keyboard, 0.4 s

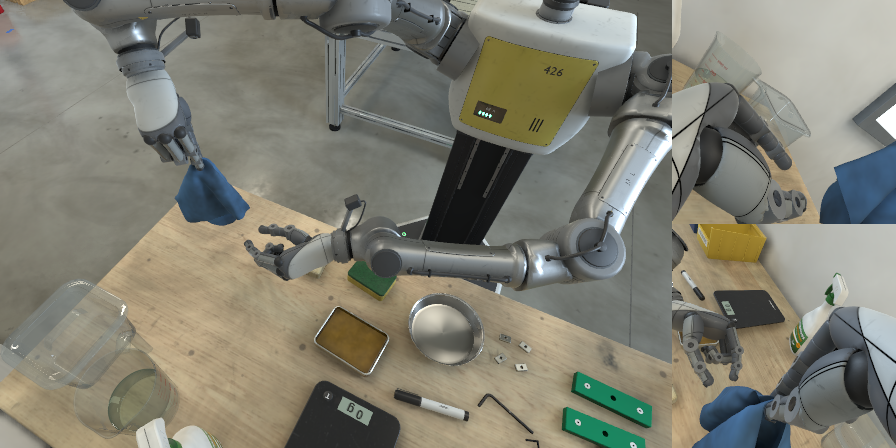R -233 446 465, 15 99 1, 24 -2 -97, 0, tips 17 43 136, 18 57 136, 7 49 67, -11 46 60. L -144 590 405, -82 19 53, 54 0 84, 12, tips 15 -30 135, 16 -70 136, 7 -47 80, -11 -43 71. Camera 759, 1 80 60, 100 -1 0

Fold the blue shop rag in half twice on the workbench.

R> a12 f1 s10 e15 l2 L> d1 r1 w1
